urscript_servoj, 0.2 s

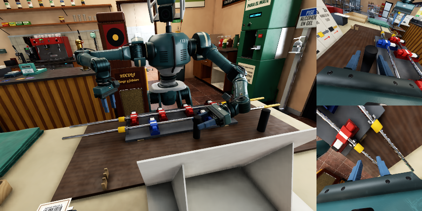R joints 103 84 -106 116 -91 86 -26, 368 -400 135, 1 -1 -100, 84 -54 1, 41. L joints 57 23 -69 60 -42 55 -91, 554 -18 90, 0 -97 -26, -100 0 0, 50. Torso joints 380. Base. Camera 1056 -256 438, -90 13 -43, 18 98 -7
servoj([1.8036, 1.4728, -1.8576, 2.0171, -1.5829, 1.5092, -0.4610]) # right
rq_move(159) # right
servoj([0.9990, 0.3975, -1.2042, 1.0423, -0.7247, 0.9677, -1.5851]) # left
rq_move(139) # left
set_torso([0.380])
set_base([0.000, 0.000, 0.0000])

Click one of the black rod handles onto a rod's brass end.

servoj([0.9980, 0.3888, -1.2062, 1.0409, -0.7282, 0.9591, -1.5841]) # left
set_base([0.000, 0.000, -0.0005])
